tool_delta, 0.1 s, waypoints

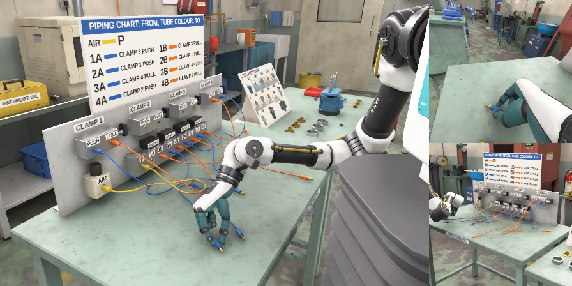R 7 514 639, 16 88 -44, -93 -1 -35, 0, tips 17 35 125, 16 55 126, 6 44 65, -10 41 58, -21 40 52. Base. Camera 528, 0 38 92, 100 -1 0

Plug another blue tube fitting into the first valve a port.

R500500501500500500499t499513496i502488496m500500497r499501498l500500500 B500500500
